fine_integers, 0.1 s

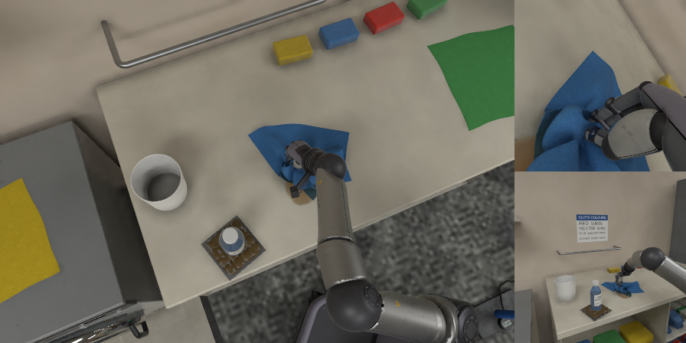R 489 -414 933, 0 1 -100, 78 -62 0, 0, tips 13 38 102, 19 45 105, 6 44 105, -11 39 103. Camera 460 -54 1877, 11 -30 -95, -93 -38 1
48916,-41395,93275,-28258,-13611,-32,0,1274,3784,10224,1872,4503,10518,602,4423,10513,-1097,3945,10257

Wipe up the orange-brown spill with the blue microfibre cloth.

47710,-40506,91283,-28257,-13616,-40,0,1802,6977,8074,1561,2187,9188,392,3237,9837,-1096,3939,10257
